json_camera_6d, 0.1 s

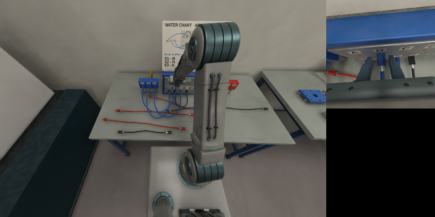R 100 -197 841, 1 -1 100, 100 2 -1, 34. Base. Head 0 55. Camera 1538, 0 -57 -82
{"arm": {"position": [0.100, -0.197, 0.841], "rotation": [0.021, -1.000, -0.006, 1.000, 0.021, -0.014], "gripper": 0.034}, "base": [0.000, 0.000, 0.000], "head": [-0.001, 0.961]}

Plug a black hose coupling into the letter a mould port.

{"arm": {"position": [0.103, -0.192, 0.807], "rotation": [0.029, -1.000, -0.006, 0.999, 0.029, -0.020], "gripper": 0.035}, "base": [0.000, 0.000, 0.000], "head": [-0.001, 0.960]}
